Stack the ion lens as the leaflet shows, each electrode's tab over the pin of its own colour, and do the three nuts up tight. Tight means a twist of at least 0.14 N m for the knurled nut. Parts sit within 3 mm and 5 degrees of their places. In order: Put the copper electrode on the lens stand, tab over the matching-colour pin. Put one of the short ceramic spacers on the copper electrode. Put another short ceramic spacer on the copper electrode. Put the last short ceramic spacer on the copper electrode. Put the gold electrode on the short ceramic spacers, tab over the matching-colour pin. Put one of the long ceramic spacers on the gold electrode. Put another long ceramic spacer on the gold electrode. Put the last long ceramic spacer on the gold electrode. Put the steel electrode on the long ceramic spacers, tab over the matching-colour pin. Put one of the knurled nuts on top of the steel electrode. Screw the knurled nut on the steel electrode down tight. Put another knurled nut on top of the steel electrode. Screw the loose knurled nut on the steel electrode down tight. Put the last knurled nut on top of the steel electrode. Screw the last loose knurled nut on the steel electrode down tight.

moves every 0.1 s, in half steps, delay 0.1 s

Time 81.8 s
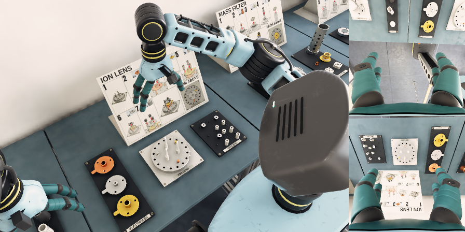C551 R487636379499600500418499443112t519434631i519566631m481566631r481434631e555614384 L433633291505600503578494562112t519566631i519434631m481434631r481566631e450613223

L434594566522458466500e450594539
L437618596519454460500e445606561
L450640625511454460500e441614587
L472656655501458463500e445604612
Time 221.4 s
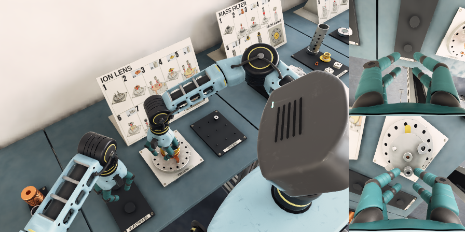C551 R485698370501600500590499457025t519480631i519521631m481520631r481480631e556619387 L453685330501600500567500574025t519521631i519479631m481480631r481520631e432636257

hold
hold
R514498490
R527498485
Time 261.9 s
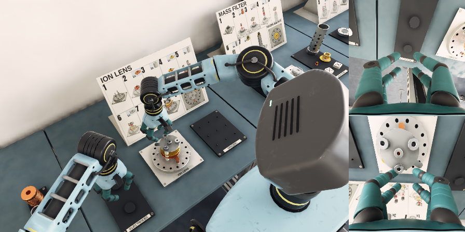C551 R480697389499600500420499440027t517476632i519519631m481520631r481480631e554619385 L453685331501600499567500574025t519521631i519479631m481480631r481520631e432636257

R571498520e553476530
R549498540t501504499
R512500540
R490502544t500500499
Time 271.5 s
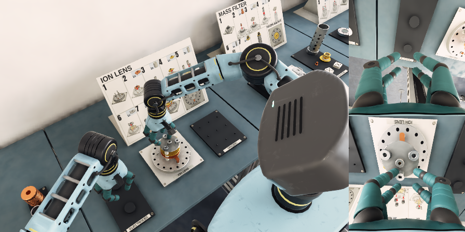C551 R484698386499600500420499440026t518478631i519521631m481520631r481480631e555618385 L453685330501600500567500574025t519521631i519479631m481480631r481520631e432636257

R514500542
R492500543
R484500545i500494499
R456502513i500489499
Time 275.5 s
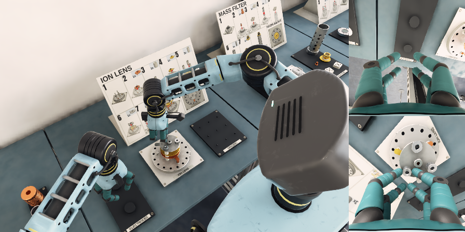C551 R483697387500600499490499400017t518484631i519518631m481508631r481493631e556620387 L453685331501600499567500574025t519521631i519479631m481480631r481520631e432636257

Rt500511496i500484494m500486493r500514493
Rt500520490i500470484m500473482r500527482
Rt500526485i500462476m500465473r500535473
Rm500467474r500533474
R504496499500502500500r500533474
R502496500500510500500t500524487
R500496502500522500500
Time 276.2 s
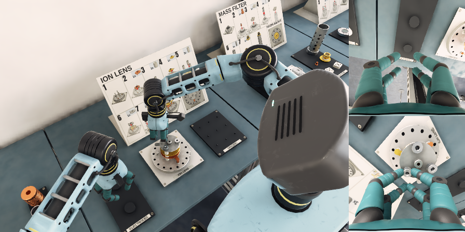C551 R483698387500600499490499400011t518487630i519514630m481505630r481495630e556620387 L453685331501600499567500574025t519521631i519479631m481480631r481520631e432636257

R501496504500530500500
R501496506500534500500
R501498506500536500500
R501498506500534502500
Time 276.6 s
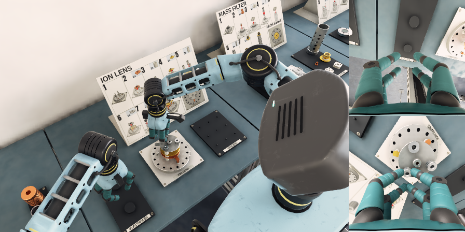C551 R483697387500600499477499403010t518488630i519514630m481505630r481495630e556620387 L453685331501600499567500574025t519521631i519479631m481480631r481520631e432636257

R501498504500524502500
R502498501500514500500
hold
hold
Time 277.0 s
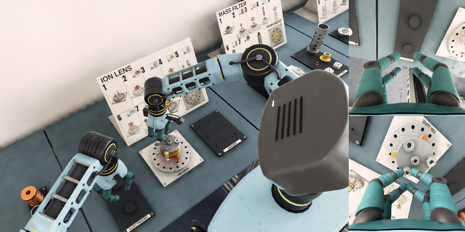C551 R483697388499600499463499407010t518488630i519514630m481505630r481495630e556620387 L453685331501600499567500574025t519521631i519479631m481480631r481520631e432636257

hold
R502496501500512500500
R503496503500524502500
R503498505500532502500
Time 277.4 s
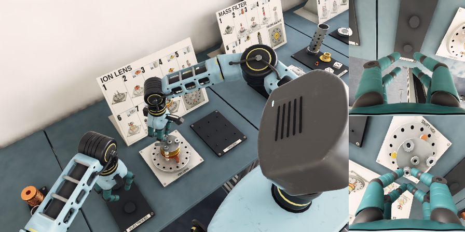C551 R483697388500600499461499408010t518488630i519514630m481505630r481495630e556620387 L453685331501600499567500574025t519521631i519479631m481480631r481520631e432636257

R505498505500534500500
R505498503500526500500
hold
hold
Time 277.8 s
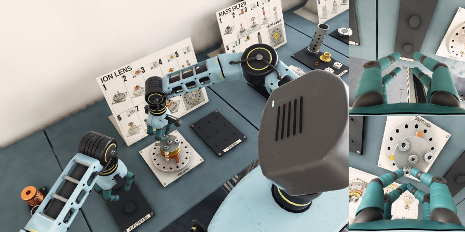C551 R484697388499600499446499416010t517488630i519514630m481505630r481495630e556619387 L453685331501600499567500574025t519521631i519479631m481480631r481520631e432636257

hold
hold
R502498501502508500500
R504498501502516500500
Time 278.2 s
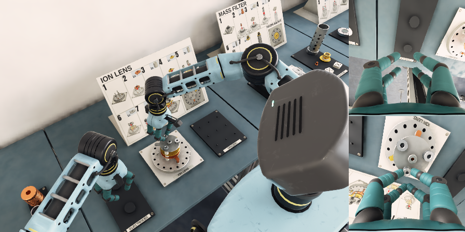C551 R484697388499600499444499417010t517488630i519514630m481505630r481495630e556619387 L453685331501600499567500574025t519521631i519479631m481480631r481520631e432636257

R505498503500522500500
R505498503500524500500
R505498503500518500500
Rt502523488i499464476
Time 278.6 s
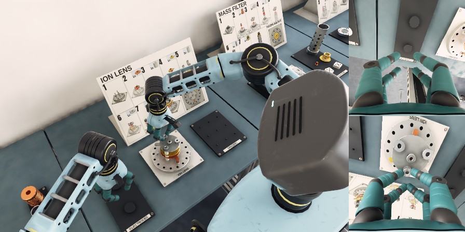C551 R484697389499600499436499423010t517488630i519514630m481505630r481495630e556619387 L453685331501600499567500574025t519521631i519479631m481480631r481520631e432636257

hold
hold
hold
R504498501500510500500
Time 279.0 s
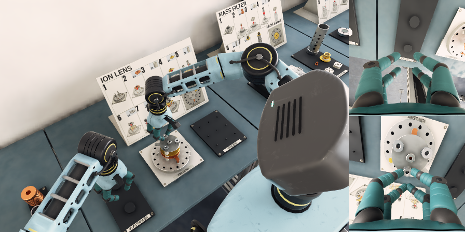C551 R484697389499600500433499426010t518488630i519514630m481505630r481495630e556619387 L453685331501600499567500574025t519521631i519479631m481480631r481520631e432636257

R506498501500520500500
R507498502500528500500
R507496502500532500500
R507496502500532500500i499464476
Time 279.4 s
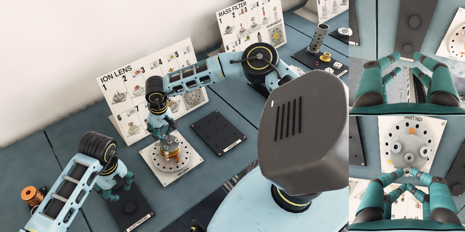C551 R484697389499600500427499432010t518488630i519514630m481505630r481495630e557618387 L453685331501600499567500574025t519521631i519479631m481480631r481520631e432636257

R507498502500532500500i499464476
R507498502i499464476
R506498501500514500500i499464476
Ri499464476
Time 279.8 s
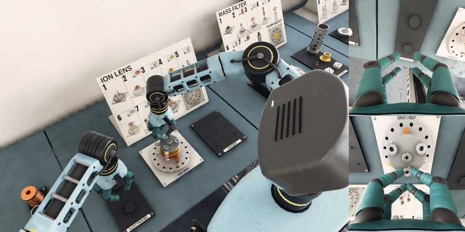C551 R485697390499600500416499445010t518488630i519514630m481505630r481495630e557618387 L453685331501600499567500574025t519521631i519479631m481480631r481520631e432636257

Ri499464476
Ri499464476
Ri499464476
Ri499464476
Ri499464475
R504496501i499464475
Ri499464475
Ri499464475
Ri499464475
Ri499464475
Ri499464475
Ri499464475
R506496501500504500500i499463475
R506496501500512500500i499463475
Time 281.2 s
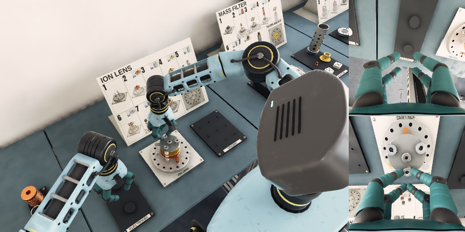C551 R485697390499600500416499446010t518488630i519514630m481505630r481495630e557617387 L453685331501600499567500574025t519521631i519479631m481480631r481520631e432636257

R506496501500520500500i499463475
R509496502500524500500i499463475
R507496502500522500500i499463475
Ri499463475
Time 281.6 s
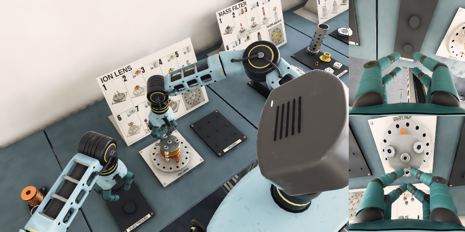C551 R485697390499600500412499453010t518488630i519514630m481505630r481495630e557617387 L453685331501600499567500574025t519521631i519479631m481480631r481520631e432636257

Ri499463475
Ri499463474
Ri499463474
Ri499463474
Rt501517492i499471483m500474482r500526482
Rt500506498i500489496m500490495r500510495
Rt500499500i500501500m500501500r500499500
Rt500497500i500503500m500503500r500497500
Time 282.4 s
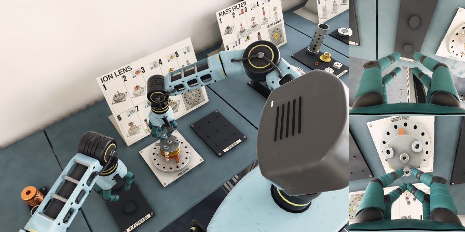C551 R485697390499600500409499458011t518488630i519514630m481505630r481495630e557617387 L453685331501600499567500574025t519521631i519479631m481480631r481520631e432636257

Rt500495500i500504500m500505500r500495500
Rt501491500i500507499m500512500r500488500
Rt501494501i500508500m500512501r500488501
R503500497t501497501i500503500m500510501r500490501
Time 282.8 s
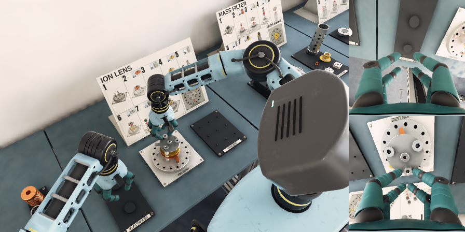C551 R485697390499600500409499459021t518482630i519519631m481510630r481490630e557617387 L453685331501600499567500574025t519521631i519479631m481480631r481520631e432636257

R505496497i500499501
R510482500500498500500r500497500
R519466502500492500500i500498500m500502500
R540464505500466500500e536472514
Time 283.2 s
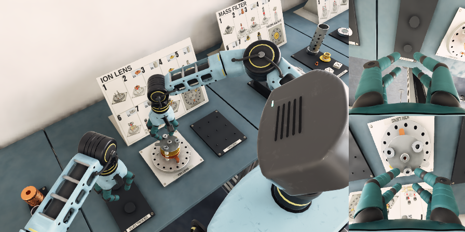C551 R486696390499600500409499459027t519479631i519522631m481520631r481480631e558616387 L453685331501600499567500574025t519521631i519479631m481480631r481520631e432636257

R561468504500436500500e555472524
R573480503500412500500e565480529
R574488500500398500500e567488529
R572492499500390500500e564494527
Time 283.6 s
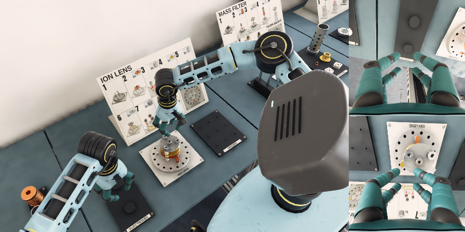C551 R492692391499600500420499440026t519479631i519521631m481521631r481479631e566611390 L453685331501600500567500574025t519521631i519479631m481480631r481520631e432636257

R569490495500388498500
R568486494500388498500
R568482492500388498500
R570478493500388498500
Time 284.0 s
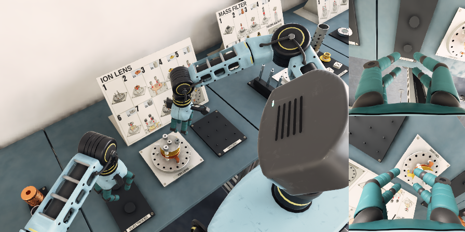C551 R503690391499600500469499405026t519479631i519521631m481521631r481479631e577610395 L453685331501600499567500574025t519521631i519479631m481480631r481520631e432636257

R574476492500388498500
R581472493500388498500
R587472495500390498500
R592470498500400498500e591500502
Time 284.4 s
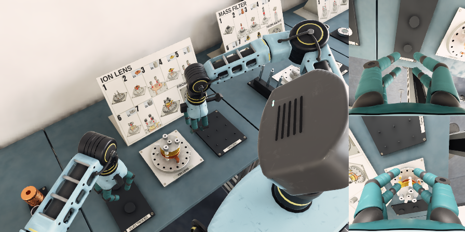C551 R516686390499600499539500408026t519479631i519521631m481521631r481479631e589610397 L453685331501600499567500574025t519521631i519479631m481480631r481520631e432636257

R589470501500416498500
R577474502500444498500
R559480504500470498500
R536488504
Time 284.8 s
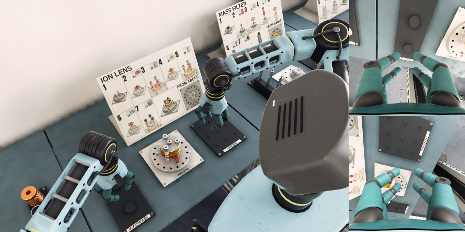C551 R529681390500600500578500437026t519479631i519521631m481521631r481479631e604610397 L453685331501600499567500574025t519521631i519479631m481480631r481520631e432636257

R519494502
hold
hold
hold
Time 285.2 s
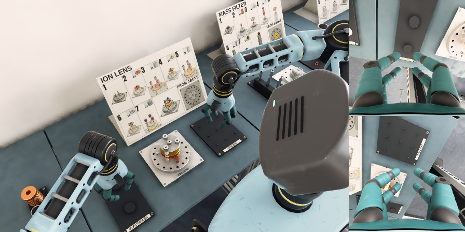C551 R534680391500600499581499442026t519479631i519521631m481521631r481479631e609611397 L453685331501600499567500574025t519521631i519479631m481480631r481520631e432636257

hold
hold
R500500498
hold
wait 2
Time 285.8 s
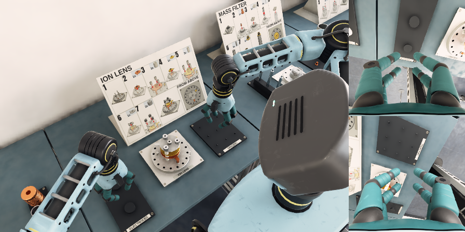C551 R534680391501600499581499442026t519479631i519521631m481521631r481479631e609611397 L453685331501600499567500574025t519521631i519479631m481480631r481520631e432636257

hold
hold
hold
hold
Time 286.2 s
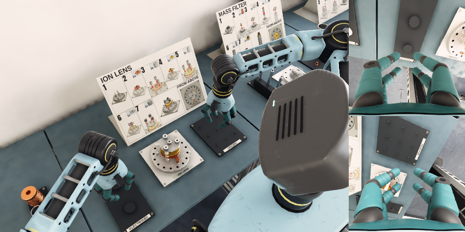C551 R534680391501600499581499441026t519479631i519521631m481521631r481479631e608611397 L453685331501600499567500574025t519521631i519479631m481480631r481520631e432636257

hold
hold
hold
hold
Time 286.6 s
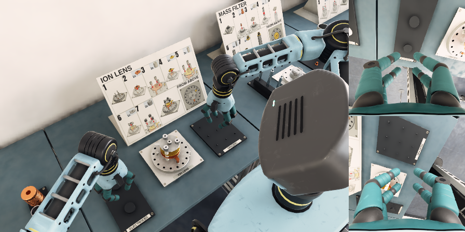C551 R534680391501600499581499441026t519479631i519521631m481521631r481479631e609611397 L453685331501600499567500574025t519521631i519479631m481480631r481520631e432636257

done
